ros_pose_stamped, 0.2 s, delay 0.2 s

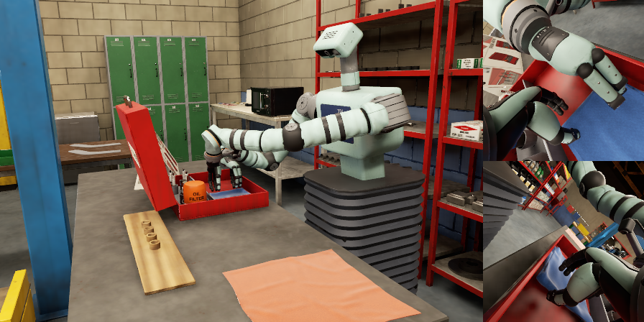R 454 -140 38, 0 29 -96, 0 96 29, 39, tips 13 13 104, 18 65 105, 4 65 105. L 532 -139 38, 0 29 -96, 0 96 29, 38, tips 13 -14 105, 18 -64 105, 3 -64 105. Base. Camera 933 1167 448, -35 -91 -22, -93 37 -3
right_pose: {position: {x: 0.4539, y: -0.1402, z: 0.0381}, orientation: {x: 0.002, y: -0.989, z: -0.146, w: 0.001}}
right_gripper: {position: 0.0388}
right_thumb: {thumb_x: 0.0126, thumb_y: 0.0135, thumb_z: 0.1044}
right_index: {index_x: 0.0180, index_y: 0.0646, index_z: 0.1050}
right_middle: {middle_x: 0.0035, middle_y: 0.0650, middle_z: 0.1050}
left_pose: {position: {x: 0.5325, y: -0.1391, z: 0.0380}, orientation: {x: 0.003, y: -0.989, z: -0.145, w: 0.002}}
left_gripper: {position: 0.0376}
left_thumb: {thumb_x: 0.0126, thumb_y: -0.0141, thumb_z: 0.1046}
left_index: {index_x: 0.0181, index_y: -0.0644, index_z: 0.1052}
left_middle: {middle_x: 0.0032, middle_y: -0.0641, middle_z: 0.1053}
base: {forward: 0.0000, left: 0.0000, turn_left: 0.000}

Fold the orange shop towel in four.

right_pose: {position: {x: 0.4538, y: -0.1471, z: 0.0625}, orientation: {x: 0.002, y: -0.995, z: -0.104, w: 0.001}}
right_gripper: {position: 0.0392}
right_thumb: {thumb_x: 0.0128, thumb_y: 0.0131, thumb_z: 0.1040}
right_index: {index_x: 0.0180, index_y: 0.0652, index_z: 0.1048}
right_middle: {middle_x: 0.0036, middle_y: 0.0654, middle_z: 0.1048}
left_pose: {position: {x: 0.5328, y: -0.1469, z: 0.0621}, orientation: {x: 0.004, y: -0.995, z: -0.103, w: -0.001}}
left_gripper: {position: 0.0377}
left_thumb: {thumb_x: 0.0127, thumb_y: -0.0137, thumb_z: 0.1046}
left_index: {index_x: 0.0179, index_y: -0.0641, index_z: 0.1054}
left_middle: {middle_x: 0.0032, middle_y: -0.0642, middle_z: 0.1052}
base: {forward: 0.0000, left: -0.0002, turn_left: 0.000}
